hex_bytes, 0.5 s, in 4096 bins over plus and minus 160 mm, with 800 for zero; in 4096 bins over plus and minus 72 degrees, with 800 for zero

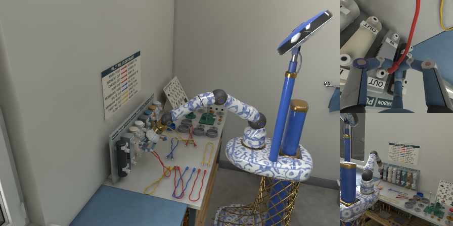R -144 943 1491, -58 81 2, -10 -4 -99, 8, tips 0 -16 133, 8 8 131, -4 8 131. Base. Camera 1158, 1 43 90, 100 -2 0

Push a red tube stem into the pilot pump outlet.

72F7D88917F4805863FFF800800800800800800800800800800800800
